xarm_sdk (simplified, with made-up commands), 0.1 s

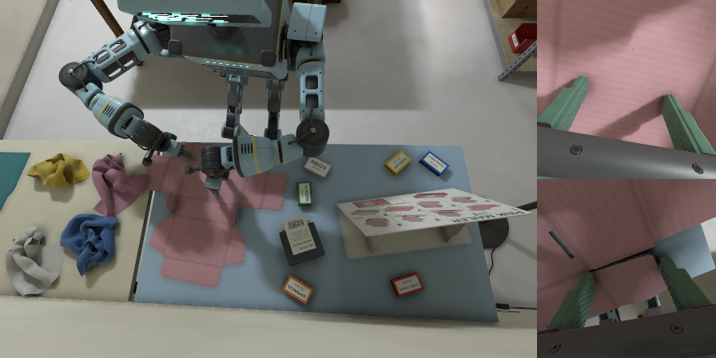R 436 -177 20, -18 9 -98, -20 -98 -5, 70. L 525 5 16, 0 -14 -99, -100 -2 0, 80. Base. Camera 809 312 980, -32 -12 -94, -20 98 -6
right.set_servo_cartesian([436.0, -177.1, 19.5, -176.9, 11.3, -10.7])
right.set_gripper_position(541)
left.set_servo_cartesian([524.9, 5.3, 16.1, -180.0, -7.9, -88.8])
left.set_gripper_position(618)
base.move(0.0, 0.0, 0.0)

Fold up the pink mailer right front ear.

right.set_servo_cartesian([437.4, -171.4, 24.1, -176.1, 18.3, -5.0])
right.set_gripper_position(535)
left.set_servo_cartesian([524.4, 4.5, 5.2, -179.9, -8.1, -89.0])
base.move(0.1, -0.1, 0.0)
